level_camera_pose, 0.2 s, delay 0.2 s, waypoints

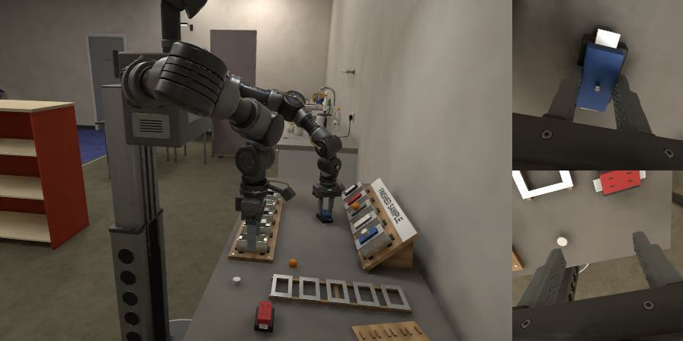R 4 412 776, 0 100 0, -13 0 -99, 70. L 306 580 1344, 0 100 0, -97 0 -23, 33. Base. Camera 619, 1 29 96, 100 -2 0
R501603444500600500487500401070 L576645586500600500403500477033 B500500500

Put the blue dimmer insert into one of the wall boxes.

R501603444500600500486500401070 L576642586500600500403500477021
